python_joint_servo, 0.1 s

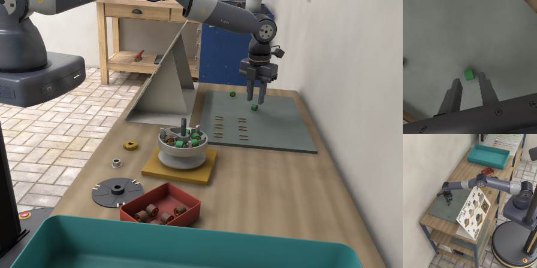R joints -25 85 19 4 73 -44, 681 309 51, 3 8 -100, 93 -37 0, 30. Torso joints 587. Base. Camera 796 -797 445, -22 87 -44, 96 28 7
arm.servo_j([-0.441, 1.479, 0.335, 0.064, 1.265, -0.771])
arm.gripper.move(0.030)
torso.move(0.587)
base.move(0.000, 0.000, 0.000)

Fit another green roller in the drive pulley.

arm.servo_j([-0.443, 1.505, 0.321, 0.063, 1.253, -0.765])
